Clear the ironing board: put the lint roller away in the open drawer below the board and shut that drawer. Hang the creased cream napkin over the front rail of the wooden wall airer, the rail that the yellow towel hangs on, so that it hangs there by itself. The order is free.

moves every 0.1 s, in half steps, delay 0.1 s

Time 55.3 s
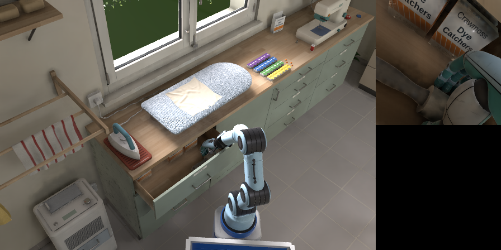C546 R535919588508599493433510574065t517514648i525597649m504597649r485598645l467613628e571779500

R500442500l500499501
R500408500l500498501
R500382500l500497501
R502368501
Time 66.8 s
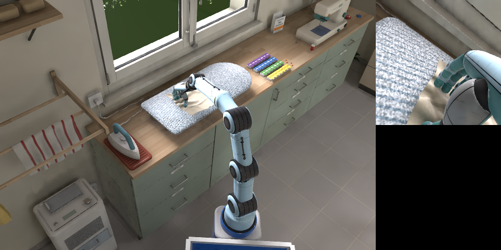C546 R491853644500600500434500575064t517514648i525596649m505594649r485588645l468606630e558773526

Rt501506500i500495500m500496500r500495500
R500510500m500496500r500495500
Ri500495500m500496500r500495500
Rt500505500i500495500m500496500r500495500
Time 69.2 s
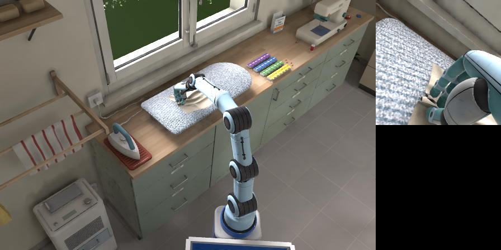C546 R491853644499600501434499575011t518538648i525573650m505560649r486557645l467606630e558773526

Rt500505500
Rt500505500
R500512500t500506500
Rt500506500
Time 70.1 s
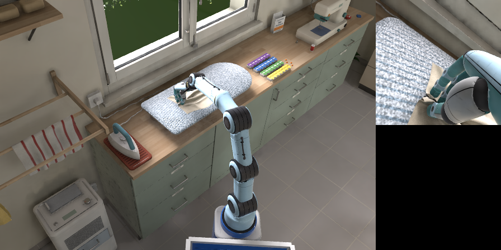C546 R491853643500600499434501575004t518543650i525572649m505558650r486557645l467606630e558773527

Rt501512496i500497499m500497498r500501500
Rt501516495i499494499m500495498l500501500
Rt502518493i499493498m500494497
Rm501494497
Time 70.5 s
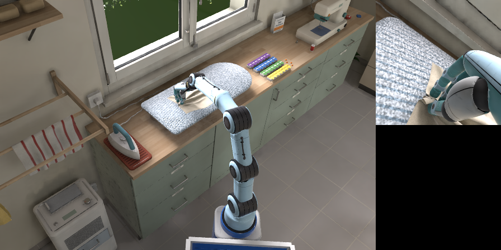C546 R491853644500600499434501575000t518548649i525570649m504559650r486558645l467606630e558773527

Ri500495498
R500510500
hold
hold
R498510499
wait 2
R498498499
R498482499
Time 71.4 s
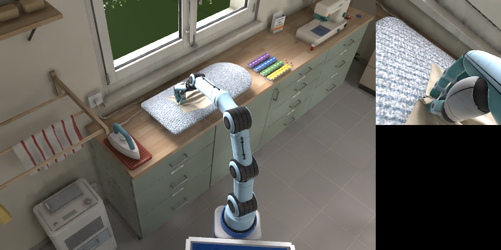C546 R491853644500600500434500575000t519549648i525569649m505559650r486558645l467607630e558773526

R498454495501500503500
R495424490505498504500
R494400481508498507500
R490388473511496510500
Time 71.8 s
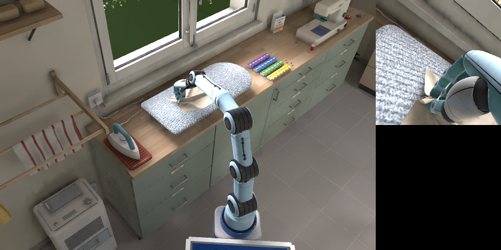C546 R491845643499600501434498575000t520550648i525569649m505559650r486558645l467607630e558772525

R490380469512496513500
R488374468512496513500
R488374468512496513500
R490376469512496513500
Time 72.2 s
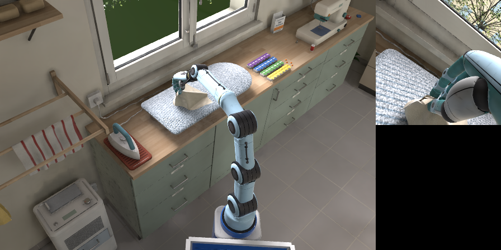C546 R488826638492599508433489573000t520550648i525569649m505559650r486558645l467607630e562769517

R490376469512494513500
R490376469512494513500
R488376468512496513500
R490384469512496513500
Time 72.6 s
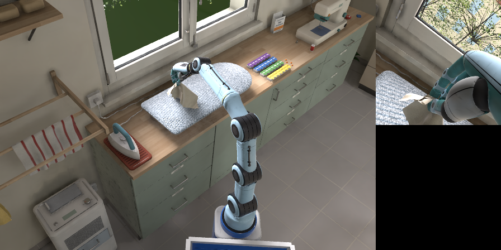C546 R486806634485598515432479570000t520550648i525569649m505559650r486558645l467607630e565768510

R491394471511496510500
R493414478509496510500
R495444485
hold
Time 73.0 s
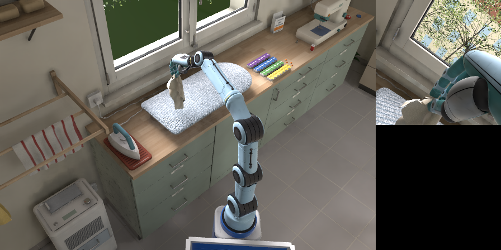C546 R485789630479596520432471567000t520550648i525569649m505559650r486558645l467607630e567767505

hold
hold
hold
hold
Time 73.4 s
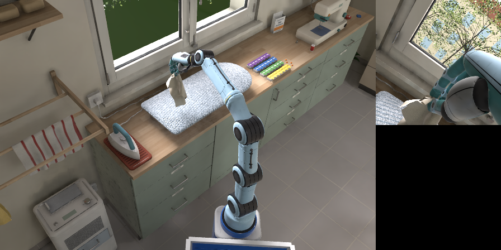C546 R484787629478595521432470567000t520550648i525569649m505559650r486558645l467607630e567766504

hold
hold
hold
hold
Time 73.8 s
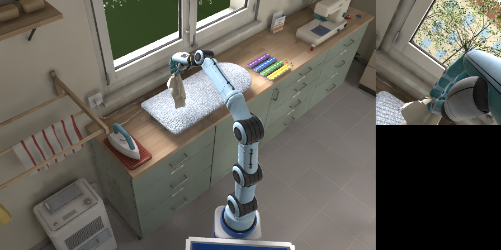C546 R484787629478595521432470567000t520550648i525569649m505559650r486558645l467607630e567766504

hold
hold
hold
hold
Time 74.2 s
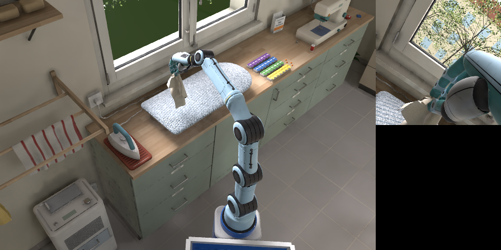C546 R484787629478595521432470567000t520550648i525569649m505559650r486558645l467607630e567766504

hold
hold
hold
hold
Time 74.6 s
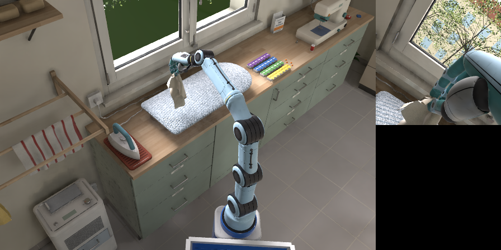C546 R484787629478595521432470567000t520550648i525569649m505559650r486558645l467607630e567766504

hold
hold
hold
hold
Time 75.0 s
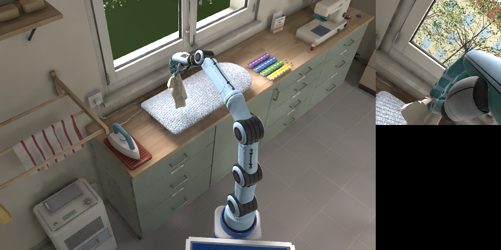C546 R484787629478595521432470567000t520550648i525569649m505559650r486558645l467607630e567766504

hold
hold
hold
hold
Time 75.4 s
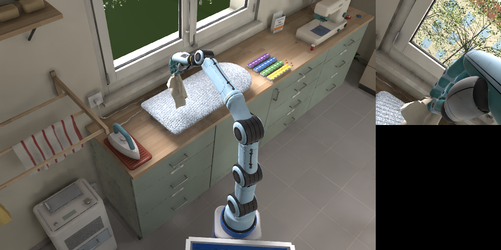C546 R484787629478595521432470567000t520550648i525569649m505559650r486558645l467607630e567766504

hold
hold
hold
hold
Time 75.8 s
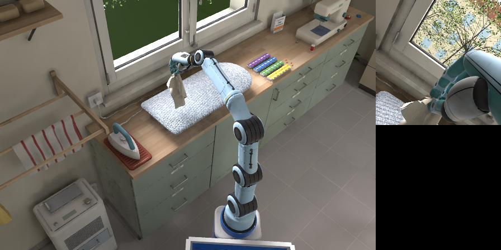C546 R484787629478595521432470567000t520550648i525569649m505559650r486558645l467607630e567766504

hold
hold
hold
hold
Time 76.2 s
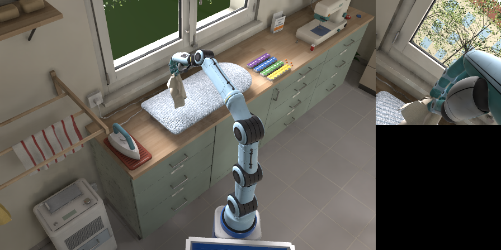C546 R484787629478595521432470567000t520550648i525569649m505559650r486558645l467607630e567766504

hold
hold
hold
hold
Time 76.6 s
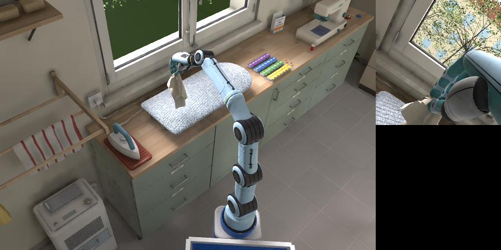C546 R484787629478595521432470567000t520550648i525569649m505559650r486558645l467607630e567766504

hold
hold
hold
hold
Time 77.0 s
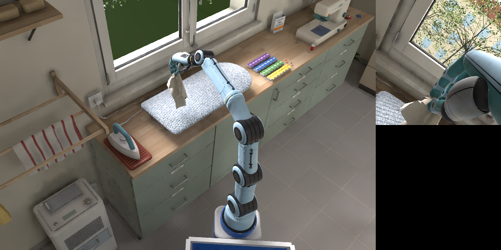C546 R484787629478595521432470567000t520550648i525569649m505559650r486558645l467607630e567766504

hold
hold
hold
hold
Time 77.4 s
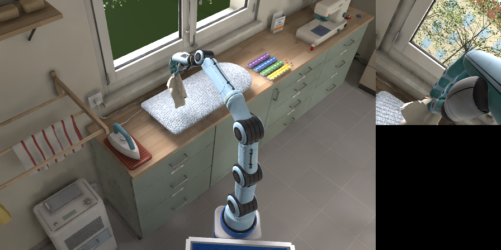C546 R484787629478595521432470567000t520550648i525569649m505559650r486558645l467607630e567766504

hold
hold
hold
hold
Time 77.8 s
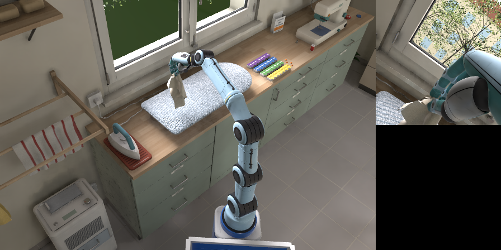C546 R484787629478595521432470567000t520550648i525569649m505559650r486558645l467607630e567766504

hold
hold
hold
hold
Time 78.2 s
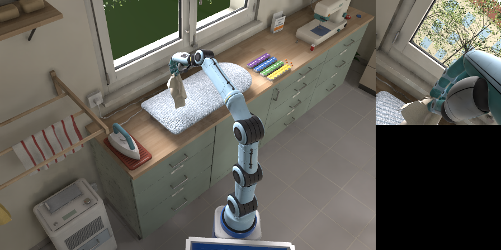C546 R484787629478595521432470567000t520550648i525569649m505559650r486558645l467607630e567766504

hold
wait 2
R487482483503498503500
R475464463506496508500
R458440438509492512500
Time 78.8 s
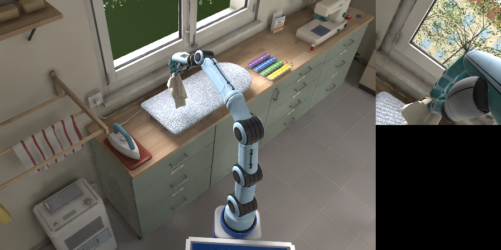C546 R483786628477595521432469566000t520550648i525569649m505559650r486558645l467607630e567766504

R446426424509490516500
R440416413511486517500
R437412410510486519500
R437412408510486519500
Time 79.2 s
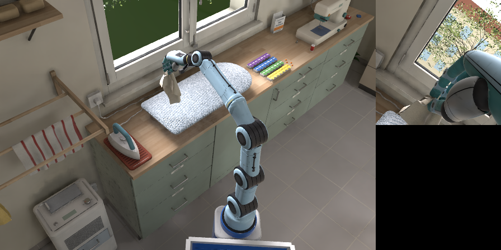C546 R474774616468591525431460560000t520550648i525569649m505559650r486558645l467607630e569766498

R435410407510486520500
R435412407510486520500
R435412407510486520500
R437412408512486519500
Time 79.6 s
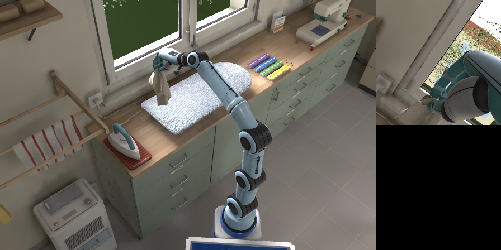C546 R463759601457586527432449552000t520550648i525569649m505559650r486558645l467607630e572765492

R437412410512486519500
R437412410512486519500
R437412410510486520500
R435412409510486520500
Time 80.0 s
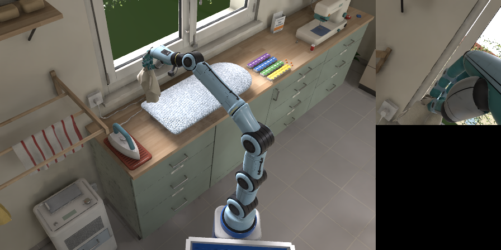C546 R453744586446579530434439543000t520550648i525569649m505559650r486558645l467607630e574765490

R435412409510486520500
R435414409510486520500
R435414409510486520500
R435414409512486521500
